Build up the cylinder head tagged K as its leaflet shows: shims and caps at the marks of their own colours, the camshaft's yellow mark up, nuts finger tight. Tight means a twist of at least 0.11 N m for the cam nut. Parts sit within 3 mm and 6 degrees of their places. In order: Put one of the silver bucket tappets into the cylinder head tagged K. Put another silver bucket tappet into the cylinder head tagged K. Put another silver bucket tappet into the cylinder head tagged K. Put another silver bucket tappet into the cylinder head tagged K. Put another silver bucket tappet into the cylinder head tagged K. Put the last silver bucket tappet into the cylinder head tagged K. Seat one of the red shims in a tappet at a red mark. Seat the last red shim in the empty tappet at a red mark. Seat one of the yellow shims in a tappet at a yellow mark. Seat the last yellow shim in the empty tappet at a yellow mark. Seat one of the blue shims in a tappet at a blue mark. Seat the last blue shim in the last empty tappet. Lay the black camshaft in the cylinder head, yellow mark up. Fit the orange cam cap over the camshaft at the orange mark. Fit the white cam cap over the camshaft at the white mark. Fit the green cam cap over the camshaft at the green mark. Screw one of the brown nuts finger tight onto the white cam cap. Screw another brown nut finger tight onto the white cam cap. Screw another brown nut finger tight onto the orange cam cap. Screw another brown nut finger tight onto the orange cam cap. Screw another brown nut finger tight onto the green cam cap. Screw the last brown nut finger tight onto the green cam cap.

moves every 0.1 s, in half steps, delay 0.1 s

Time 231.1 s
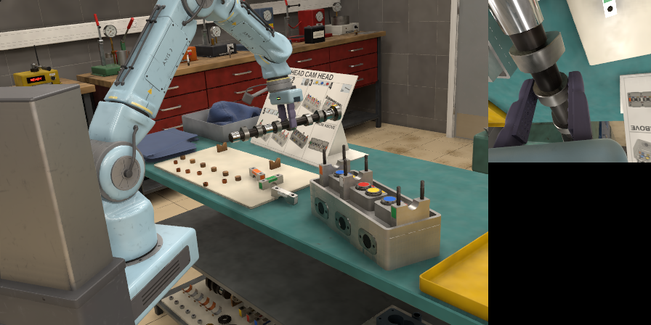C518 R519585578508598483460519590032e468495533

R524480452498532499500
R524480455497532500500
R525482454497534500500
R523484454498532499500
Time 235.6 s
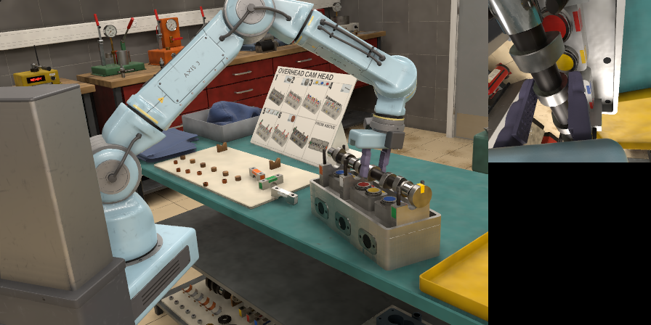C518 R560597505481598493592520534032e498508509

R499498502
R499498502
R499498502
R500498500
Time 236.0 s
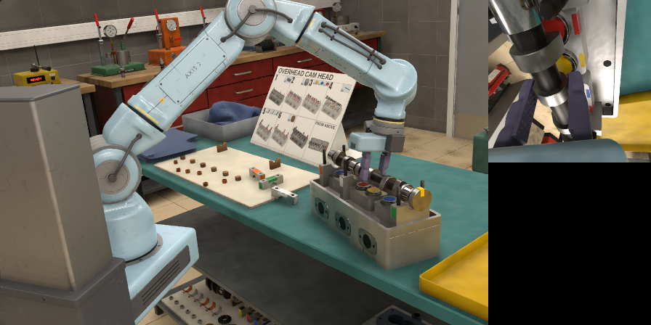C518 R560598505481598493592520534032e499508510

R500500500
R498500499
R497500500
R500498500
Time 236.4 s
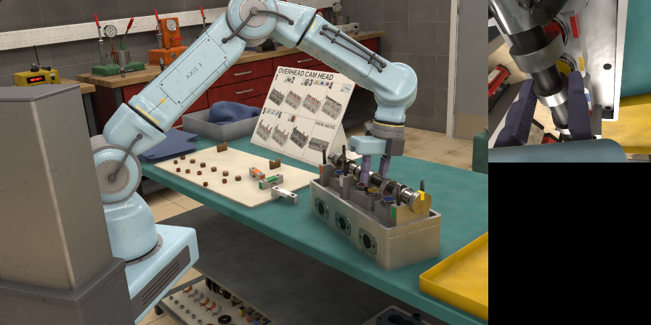C518 R560600505481598493592520534032e499509510

R500498500
R498498499
R497498500
R499498502
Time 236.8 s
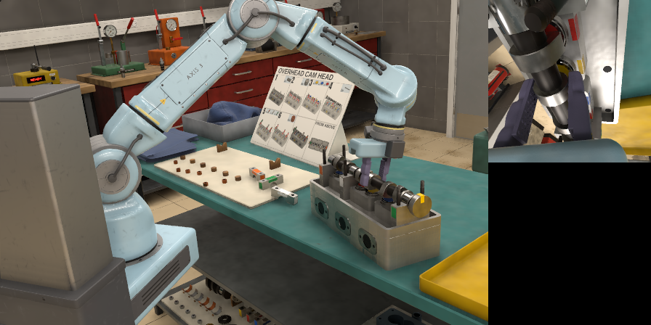C518 R560602505481598493592520534032e500510510

R500498500
R498498499
hold
R498498499
R500492500
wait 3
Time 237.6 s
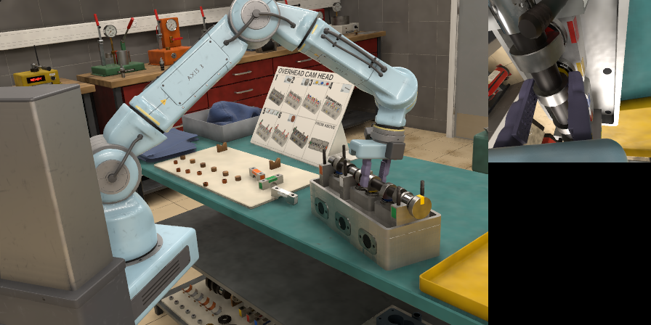C518 R560602505481598493592520534032e500510510

hold
hold
R498492499
hold
R498494499
hold
hold
R498496499
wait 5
R498496499500500500500
R498504499501500498514
R500504500500500500509
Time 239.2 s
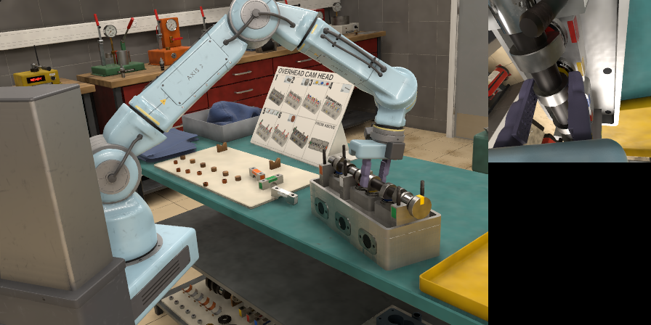C518 R560602505482598494592519534036e500510510

hold
hold
hold
R502500501
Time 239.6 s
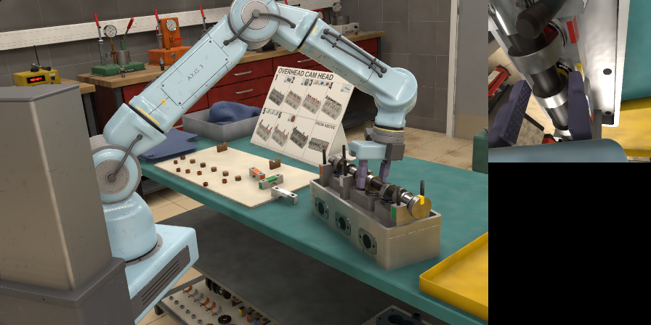C518 R560602505481598494592520534041e500510510

R504496501
R504486501
R504474501
R506464502
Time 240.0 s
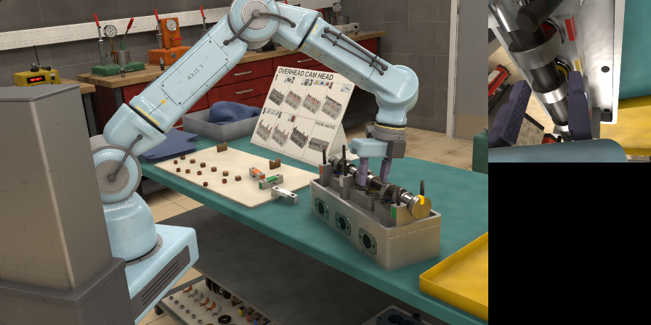C518 R561600505481598493592520534041e500510510

R507462504
R506476502
R502492501
hold
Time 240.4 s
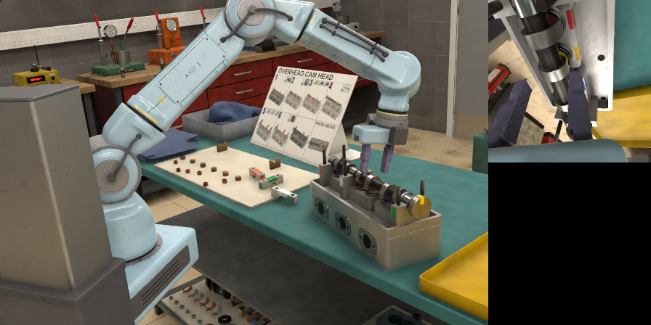C518 R562594505481598493592520534041e499508510

hold
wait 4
R502490501501500496500
R502476501503500490500
R502460501506498484500
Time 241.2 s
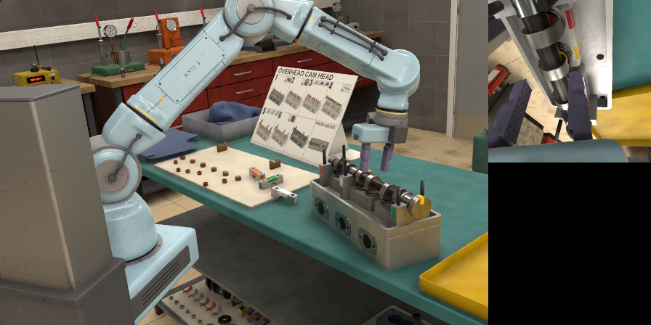C518 R562592506485599495593516534041e497506509

R502448504508498481484
R490446518508498481500
R477448538507498482500
R460466561503498490500
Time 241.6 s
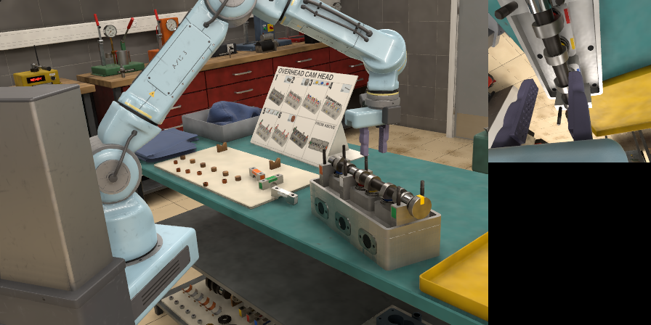C518 R560581510499600500593501536026e487496508

R448488576
R442500582
R440502582500498500500
R440504585
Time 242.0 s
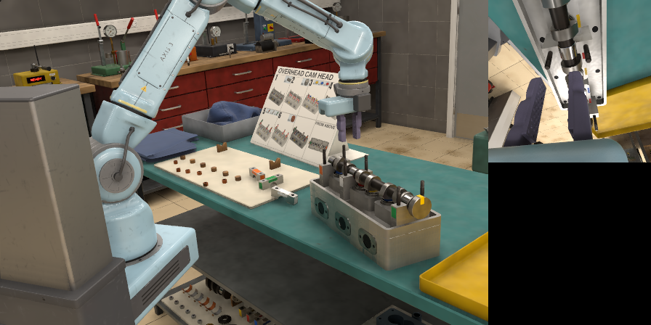C518 R548580527500600500593500537025e477491515

R440506582
R438506584
R441508584
R442514582
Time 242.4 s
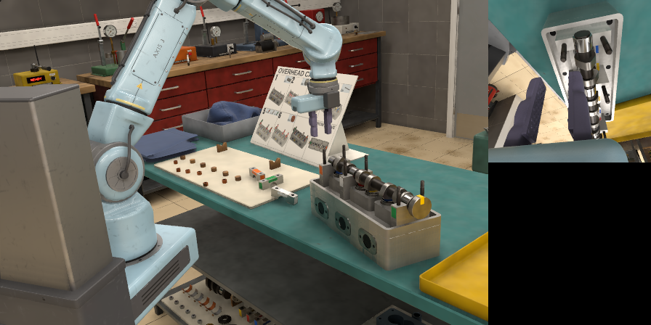C518 R535581545500600500593499537025e468489522

R442518582500498500500
R442522582
R443526585
R447528583e482514537
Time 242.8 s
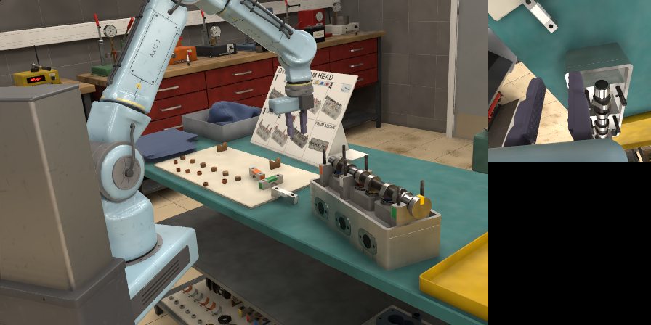C518 R523586563501600500593500538025e462491531

R448530582
R447532580
R445534582500498500500
R448536579
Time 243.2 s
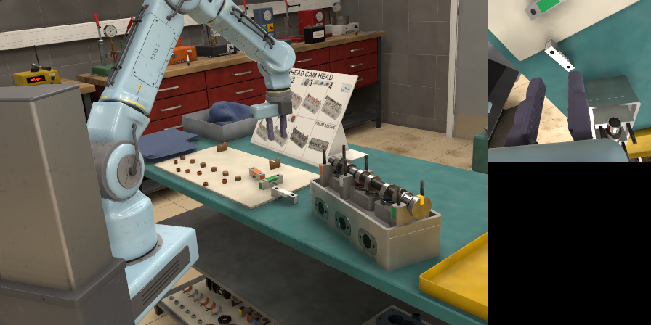C518 R511593581500600500592500538025e458495540

R450542576
R457554568
R465564554
R477566538
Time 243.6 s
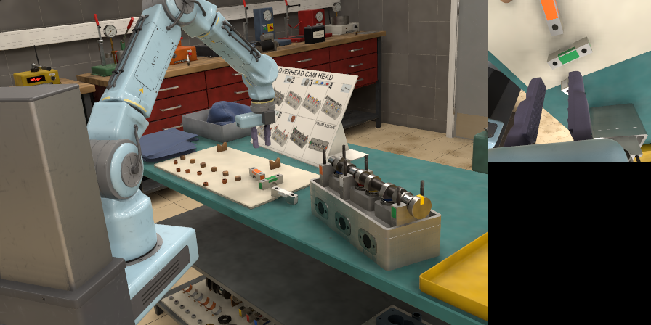C518 R502604596501600500592500539025e455503551

R486560520
R495548506
R499534502
R500516500
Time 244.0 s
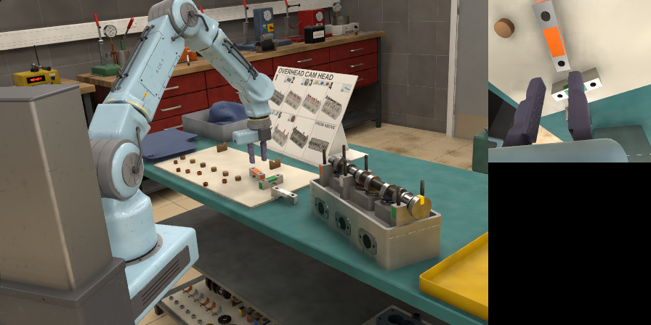C518 R500615598500600500592500539025e456509556

R500504500
hold
hold
R500504500
R501510498
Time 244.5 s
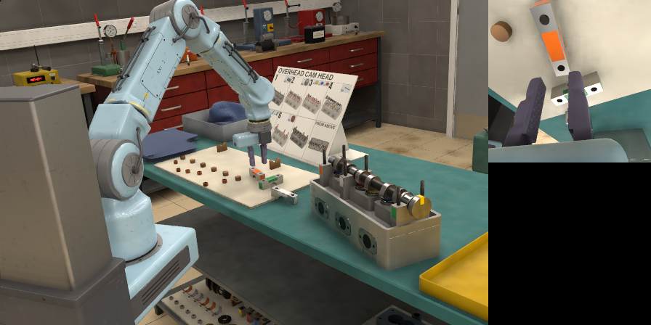C518 R500616598501600500592500539025e456510556

R501516498
R501520498500498500500
R500524500
R500526500
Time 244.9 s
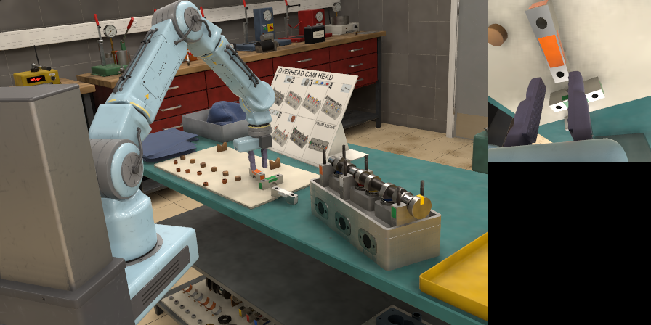C518 R500620598500600500592500539025e457512558

R498526499
R498520499
R498514499
R500510500
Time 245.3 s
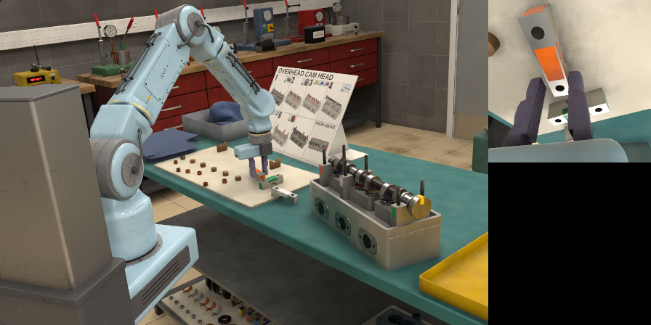C518 R500624598500600500592500539025e458515559

R500506500
hold
hold
R500500500500500500474
hold
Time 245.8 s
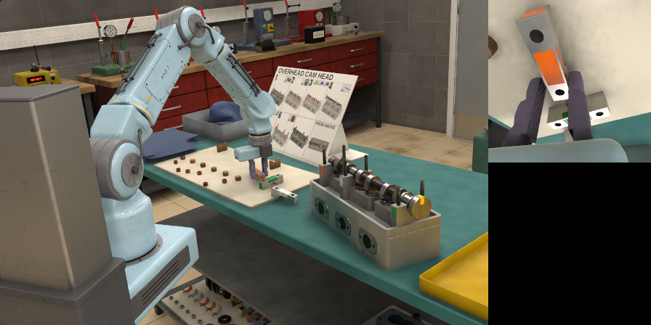C518 R500625598500600500592500539025e458515559

hold
hold
hold
hold
